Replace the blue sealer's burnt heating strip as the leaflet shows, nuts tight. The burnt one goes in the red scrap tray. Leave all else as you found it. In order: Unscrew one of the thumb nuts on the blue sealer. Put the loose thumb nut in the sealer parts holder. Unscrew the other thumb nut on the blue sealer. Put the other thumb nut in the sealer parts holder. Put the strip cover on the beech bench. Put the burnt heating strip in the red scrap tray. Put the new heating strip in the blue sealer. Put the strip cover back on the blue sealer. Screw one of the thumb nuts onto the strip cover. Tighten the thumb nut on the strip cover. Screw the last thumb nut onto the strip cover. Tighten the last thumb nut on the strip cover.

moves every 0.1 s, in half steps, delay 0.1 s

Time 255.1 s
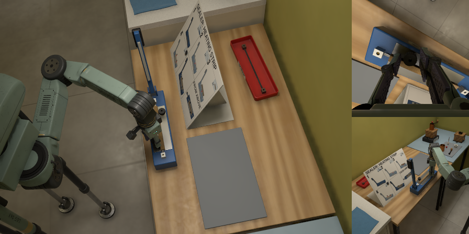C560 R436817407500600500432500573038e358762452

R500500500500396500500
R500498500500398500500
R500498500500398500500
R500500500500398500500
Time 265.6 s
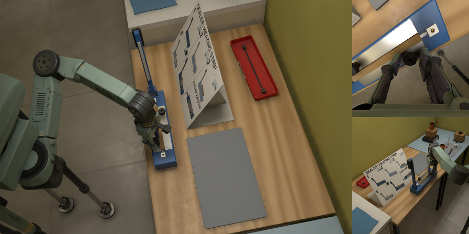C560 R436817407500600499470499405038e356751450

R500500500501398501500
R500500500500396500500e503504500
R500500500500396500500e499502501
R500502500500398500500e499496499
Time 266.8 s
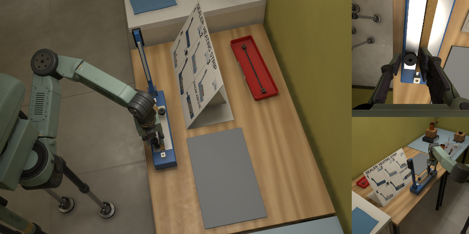C560 R436817407500600500594500535038e356748448

R500500500500454500500e503524509
R500500500500474500500
R500500500
hold
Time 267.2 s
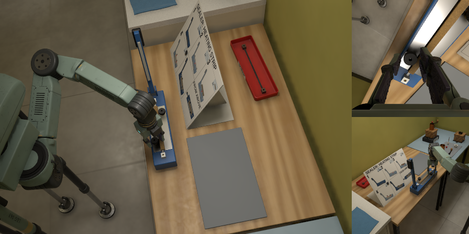C560 R436817407500600500574500567038e356749449

R500500500500502500462
hold
hold
hold
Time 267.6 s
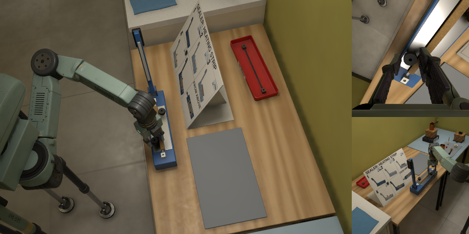C560 R436817407500600500574500567033e356749449

hold
hold
hold
hold
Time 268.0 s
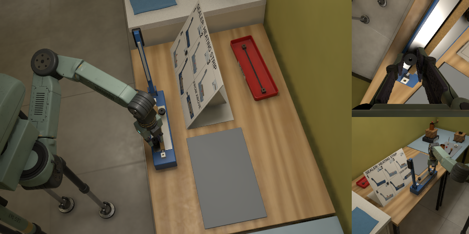C560 R436817407500600500575500567024e356749449

hold
hold
R500500500500512500500
R499500499500528500500
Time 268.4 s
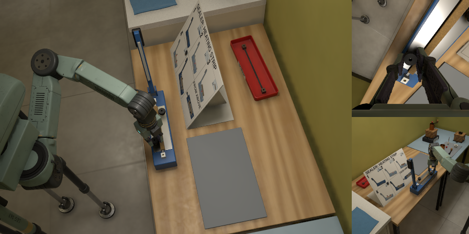C560 R436817407500600500575500566024e356749449

R499500499500546500500e503524509
R500500500500558500500
R500500500500570500500
R500500500499578499500
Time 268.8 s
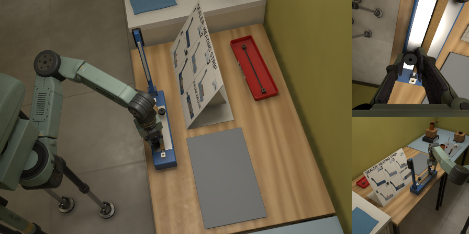C560 R436817407500600500593500536024e357752450

R500500500499580499500
R500500500500580500500
R500500500500582500500
R500500500500580500500
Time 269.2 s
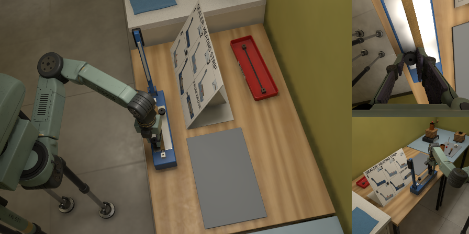C560 R436817407500600500597500477024e357758452

R500500500500578500500
R500500500500580500500e504532507
R500500500500580500500
R500500500500582500500
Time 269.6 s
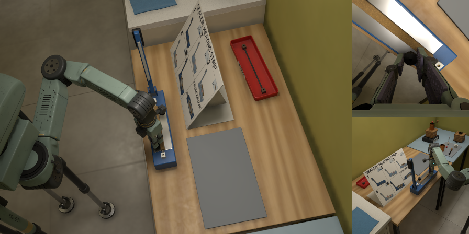C560 R436817407500600500569500427024e358763453

R500500500500580500500
R500500500500578500500
R500500500500574500500
R500500500500566500500
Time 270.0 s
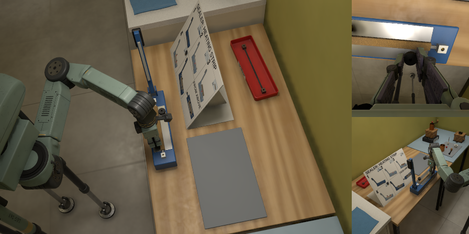C560 R436817407500600500518500402024e359768453

R500500500499552501500
R500500500499540501500e500498500
R500500500500522500500
R500500500500510500500
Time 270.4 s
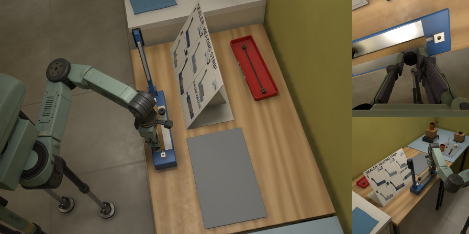C560 R436817407499600500485500401024e360770454

hold
hold
R499500501500516500500
R499500501500528500500
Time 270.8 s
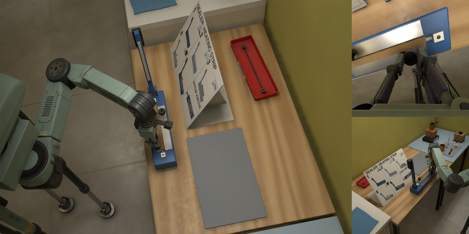C560 R436817407500600500483500402024e360769453

R499500501500522500500
R497500500
hold
hold
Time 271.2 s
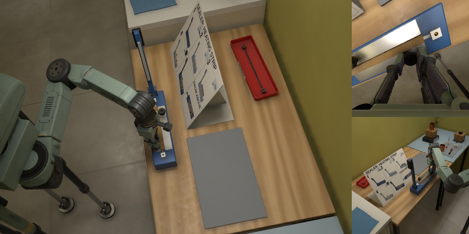C560 R436817407500600500472500404024e360770454

R497500500500516500500
R497500500500528500500
R500500500500522500500
hold
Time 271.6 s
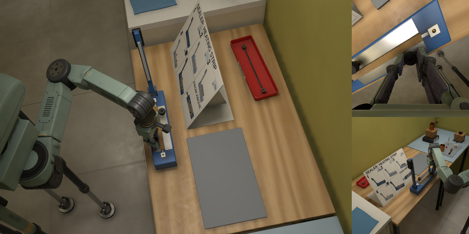C560 R436817407500600500461500408024e360771454

hold
R500500500500502500518
hold
hold
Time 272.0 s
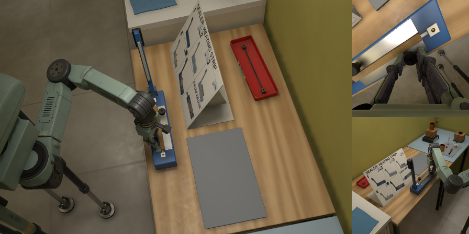C560 R436817407500600500460500408026e360771454

hold
hold
hold
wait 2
R500490500500500500504e500482497
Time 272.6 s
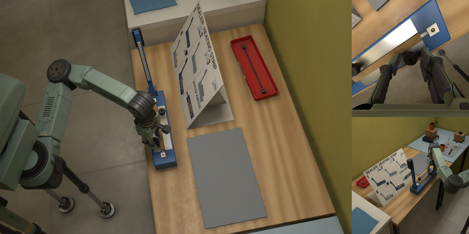C560 R436817407500600500459500409042e360771454

R500480500500500500513e496466496
R500466500
R501452499499500501522
R502438493e497440489
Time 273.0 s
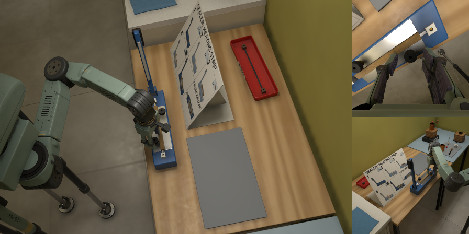C560 R436813407500600500459500409055e359766453

R502434484500500500521e500428483
R502432473e509440483
R502434462500500500519
R502442453
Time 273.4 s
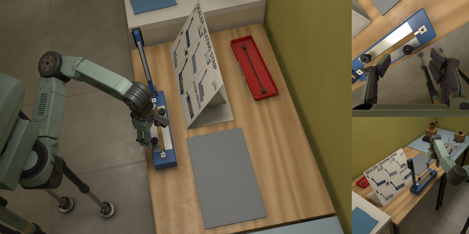C560 R436799404500600500459500409082e360754450

R501450449500500500515
R501454441
R499462436499500501514
R501468432e553492482
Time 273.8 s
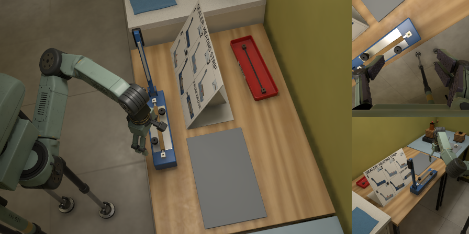C560 R436788393500600500459500409102e366746446

R502472428500500500510e560500484
R501476429e558498480
R499478436500500500506e548490478
R501484449e537490481
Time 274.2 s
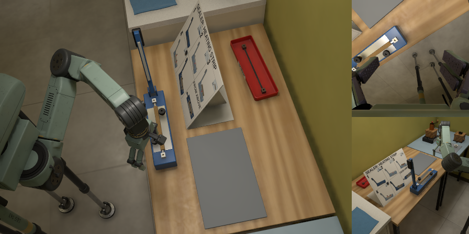C560 R437781378500600500459500409116e377743442

R502490459
R502496473
R502496484
hold
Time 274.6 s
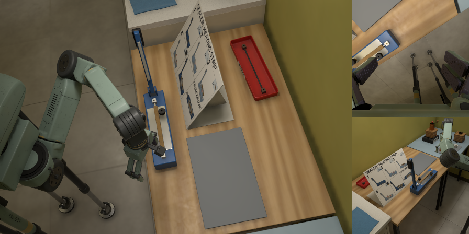C560 R437779369500600500459500409120e383741438

hold
hold
hold
hold
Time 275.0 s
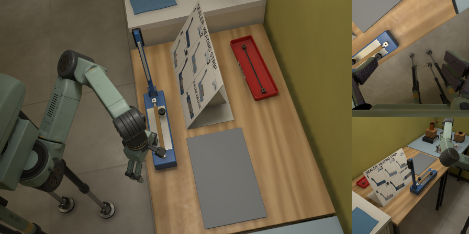C560 R437779369500600500459500409120e384740438

hold
hold
hold
hold
